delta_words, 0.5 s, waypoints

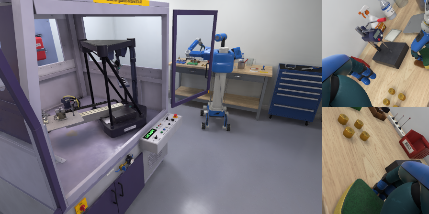R 996 853 3577, 0 100 0, -12 0 99, 38, tips 16 18 125, 21 71 126, 4 71 126. L 740 591 3603, 0 100 0, -80 0 -59, 96, tips 15 9 124, 21 -103 125, 4 -102 125. Base. Camera 1075, 0 43 90, 100 1 0

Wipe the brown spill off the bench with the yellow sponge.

R left 11 down 26 away 50 cw 1 close 15t500510498i500495499m501495499 L right 1 tipaway 0 close 1t500499501i500500500m500500500 B500500500
